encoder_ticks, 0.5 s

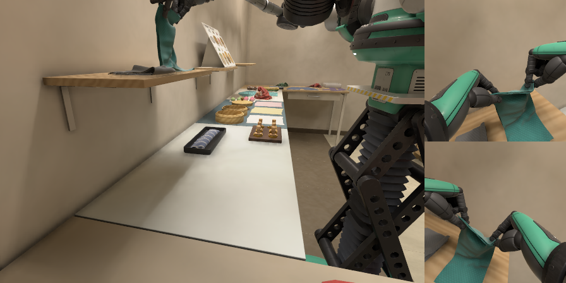R joints 96 46 -80 83 65 -47 54, 672 -168 549, 38 36 -85, 92 -9 38, 0, tips 4 41 123, 18 44 123, 6 45 63, -10 43 56, -22 42 51. L joints 81 3 -46 57 44 -57 35, 686 -78 553, 27 -45 -85, -91 16 -38, 0, tips 16 -40 126, 18 -54 126, 6 -45 62, -10 -43 56, -22 -41 51. Torso joints 430. Base. Camera 426 741 406, 12 -94 -33, -99 -12 0
3145,2575,1137,2992,2791,1514,2662,0,4,41,123,18,44,123,6,45,63,-10,43,56,-22,42,51,2972,2082,1525,2696,2550,1400,2444,0,16,-40,126,18,-54,126,6,-45,62,-10,-43,56,-22,-41,51,430,0,0,2048

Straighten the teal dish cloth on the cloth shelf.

3111,2551,1131,2946,2752,1575,2661,0,16,57,119,20,36,119,6,45,63,-11,43,56,-21,42,51,2971,2047,1524,2602,2550,1480,2394,0,17,-57,121,19,-39,121,7,-44,63,-11,-42,56,-21,-41,51,430,0,0,2048
